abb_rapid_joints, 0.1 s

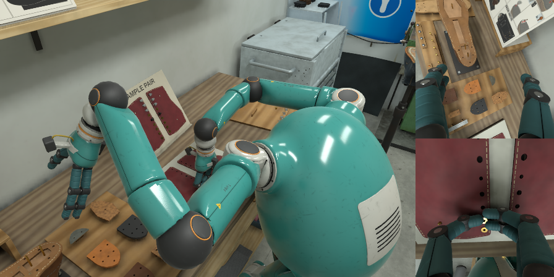R joints 119 4 -77 92 -91 88 5, 288 195 844, 0 0 -100, 31 -95 0, 0, tips 0 -11 130, 12 5 129, -12 7 131. L joints 117 146 -62 119 -94 104 -6, 244 625 1129, 20 54 -82, 98 -7 19, 126, tips 0 75 145, 12 -74 147, -12 -74 147. Torso joints 391. Base. Camera -338 676 1611, 64 -50 -58, -62 -79 0
T_ROB_R: MoveAbsJ [119.4,4.1,-76.6,91.8,-91.0,87.6,4.6], vmax, fine, tool0;
T_ROB_R: g_MoveTo 0.0;
T_ROB_R: Set_thumb [0.0,-10.6,129.8];
T_ROB_R: Set_index [11.5,4.9,129.4];
T_ROB_R: Set_middle [-11.5,7.5,130.5];
T_ROB_L: MoveAbsJ [117.0,146.5,-61.9,119.0,-93.8,104.2,-5.5], vmax, fine, tool0;
T_ROB_L: g_MoveTo 126.1;
T_ROB_L: Set_thumb [0.0,75.1,145.4];
T_ROB_L: Set_index [11.5,-74.1,146.5];
T_ROB_L: Set_middle [-11.5,-74.1,146.5];
Set_torso [391.3];
Set_base [0.0,0.0,0.0];

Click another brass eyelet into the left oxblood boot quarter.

T_ROB_R: MoveAbsJ [119.3,4.1,-76.7,91.8,-91.1,87.6,4.6], vmax, fine, tool0;
T_ROB_R: g_MoveTo 0.2;
T_ROB_R: Set_index [11.5,5.7,129.5];
Set_base [0.1,-0.2,0.0];
